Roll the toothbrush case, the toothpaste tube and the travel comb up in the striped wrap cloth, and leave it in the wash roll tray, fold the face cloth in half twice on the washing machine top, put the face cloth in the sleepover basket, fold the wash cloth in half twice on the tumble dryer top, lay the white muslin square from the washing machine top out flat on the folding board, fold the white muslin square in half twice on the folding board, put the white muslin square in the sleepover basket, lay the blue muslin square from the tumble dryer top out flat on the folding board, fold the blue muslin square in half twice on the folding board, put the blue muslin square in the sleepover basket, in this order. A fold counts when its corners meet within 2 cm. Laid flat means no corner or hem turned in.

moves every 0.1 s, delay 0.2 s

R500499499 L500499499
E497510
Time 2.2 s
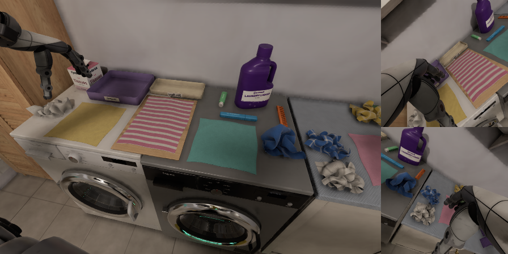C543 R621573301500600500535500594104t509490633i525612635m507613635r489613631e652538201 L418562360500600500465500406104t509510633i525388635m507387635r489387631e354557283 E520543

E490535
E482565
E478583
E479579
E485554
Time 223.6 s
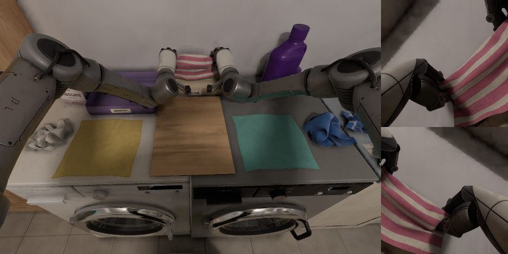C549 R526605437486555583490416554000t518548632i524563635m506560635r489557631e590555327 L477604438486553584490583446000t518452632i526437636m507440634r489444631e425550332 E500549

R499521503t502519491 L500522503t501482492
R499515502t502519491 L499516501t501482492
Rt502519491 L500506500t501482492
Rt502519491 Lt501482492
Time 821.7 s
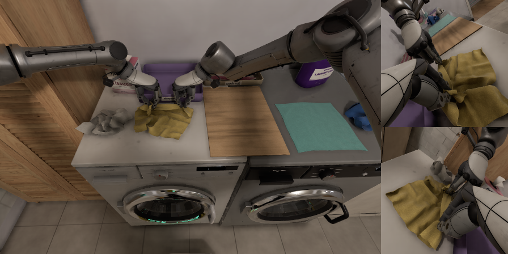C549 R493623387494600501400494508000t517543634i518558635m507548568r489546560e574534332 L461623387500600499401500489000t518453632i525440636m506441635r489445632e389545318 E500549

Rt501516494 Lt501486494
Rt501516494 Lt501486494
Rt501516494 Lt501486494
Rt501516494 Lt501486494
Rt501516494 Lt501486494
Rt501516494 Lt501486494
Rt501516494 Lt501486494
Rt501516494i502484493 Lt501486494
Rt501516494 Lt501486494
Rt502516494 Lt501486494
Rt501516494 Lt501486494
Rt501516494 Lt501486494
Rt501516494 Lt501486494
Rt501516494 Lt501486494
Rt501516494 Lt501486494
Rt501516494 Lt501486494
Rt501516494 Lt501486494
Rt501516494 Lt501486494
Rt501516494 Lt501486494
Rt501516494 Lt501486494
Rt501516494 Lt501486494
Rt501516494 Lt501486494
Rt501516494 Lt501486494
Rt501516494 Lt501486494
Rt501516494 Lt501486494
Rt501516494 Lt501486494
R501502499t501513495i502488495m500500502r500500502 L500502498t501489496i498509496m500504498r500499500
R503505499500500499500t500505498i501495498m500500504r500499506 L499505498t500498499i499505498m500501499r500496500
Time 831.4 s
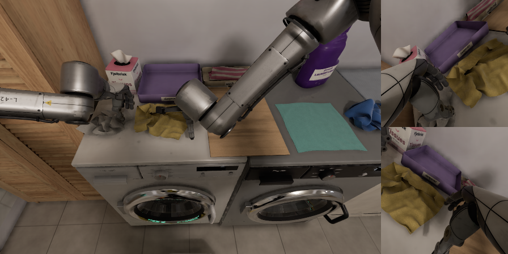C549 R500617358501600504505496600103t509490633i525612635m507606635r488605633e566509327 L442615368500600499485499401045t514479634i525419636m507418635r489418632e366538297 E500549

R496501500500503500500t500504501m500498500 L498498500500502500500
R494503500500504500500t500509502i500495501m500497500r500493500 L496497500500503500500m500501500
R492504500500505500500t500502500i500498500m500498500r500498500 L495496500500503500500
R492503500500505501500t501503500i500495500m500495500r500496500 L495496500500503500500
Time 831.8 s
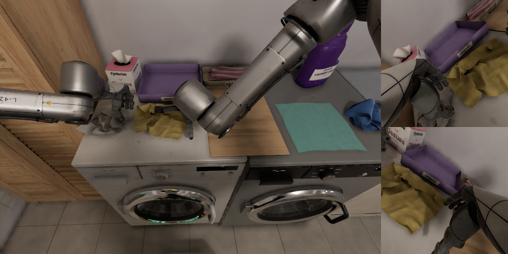C549 R499618359501600504507496600102t509492634i525609635m506609635r488609631e564509327 L442614368500600499483499401045t514479634i525419636m507418635r489418632e365538296 E500549

R493503500500505500500t501504499m500495500r500494500 L495496500500503500500
R493504500500505500500t501505499i500494500m500493500r500492500 L496496499501503500500t500499500i500501500r500501500
R493503501501505500500t501506499i500493500m500492500 L495496499501503500500
R493503500501505500500t501507500i500491500m500490500r500494500 L495497500500503500500
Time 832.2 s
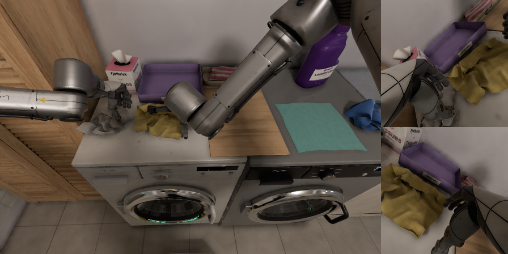C549 R496620359501600503515497599090t510499635i525603636m506605635r488604631e559511328 L439613369500600499479499402044t514480634i525419636m507419635r489418632e364536294 E500549

R493503500500504500500t502509500i500490500m500489500r500494500e486504501 L495497500500502500500
R492504500500504500500t502510500i500490500m500489500r500493500 L496496500500502500500m500501500
R493503500501505500500t502510500i500496500m500495500r500495500 L496496500500503500500
R493504500501505500500t502510500i500496500m500495500r500494500 L495496500500503500500
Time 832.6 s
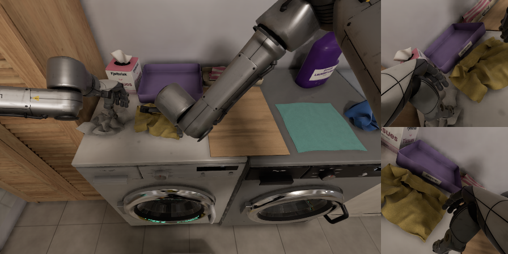C549 R493621359501600503522496598070t511507634i525593636m506593635r488595631e554513329 L437612369500600500475500403043t514479634i525420635m507419635r489419632e363535292 E500549

R493503501500505500500t501508500i500495500m500495500r500492500 L495497500500503500500
R494503500500504500500t500503500r500495500 L496497500
R497501499t500502500i500495500m500495500r500495500 L498498499501501500500
Ri500498500m500499500r500496500 L500498499
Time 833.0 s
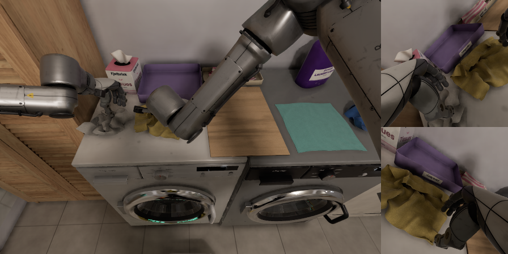C549 R489623360502600504529496596050t513519634i525586636m506585635r489587631e549515329 L434611369500600499471499404043t514479634i525420635m507420635r489419632e362534290 E500549

Rt500507499i500495499m500498500
Rt500501500i500498500r500499500
R501501499t500502500i500497500r500499500
R501507500t500498500i500501500m500499500
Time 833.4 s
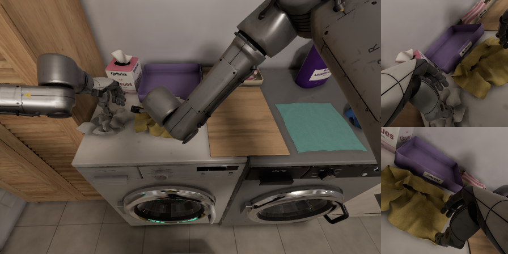C549 R488624360502600504530496595043t514522634i525581635m506581635r489581631e547516329 L434611370500600500470500405043t514479634i525420635m507420635r489419632e361534289 E500549

R500513500
R500515499i500501500
R501512499e496510502
hold
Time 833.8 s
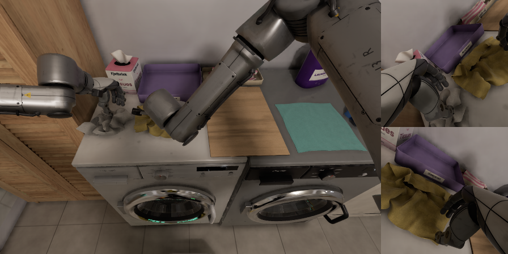C549 R488627360502600504530496595041t514523634i525580635m506580635r489580631e547519330 L434611370500600500470500405043t514479634i525420635m507420635r489419632e361534289 E500549

R501500499
hold
hold
R501500499
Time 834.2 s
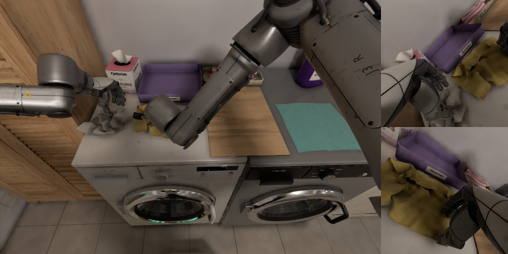C549 R488630360502600504530496595042t514522634i525580635m506580635r489580631e546521330 L434611370500600500470500405043t514479634i525420635m507420635r489419632e361534289 E500549

R501502499
R501503499
R501503499
R501504499
Rt500500501
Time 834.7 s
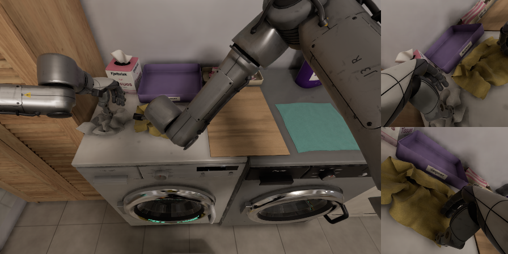C549 R488631360502600504530496595042t514522634i525580635m506580635r489580631e546522330 L434611370500600500470500405043t514479634i525420635m507420635r489419632e361534289 E500549

R501503500
Rt500499501
R501503499
hold
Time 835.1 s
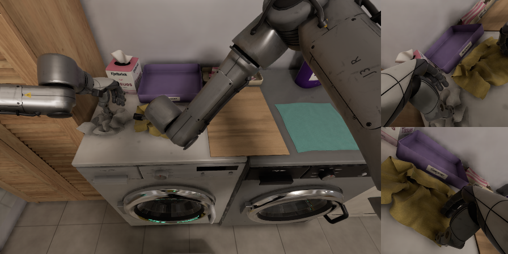C548 R488631361502600503530496595042t514522634i525580635m506580635r489580631e546522331 L434611370500600500470500405043t514479634i525420635m507420635r489419632e361534290 E500549

R501502499
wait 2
Rt500502500i500498500m500498500r500498500
R501502500501500500500t500505500i500497500m500499500r500495500
Rt501512498i500494499m500497499r500495500
R502503501t502519496i499491498m500495499r500496500
R502502501502500500500t501516496i499491498m500495499r500496500
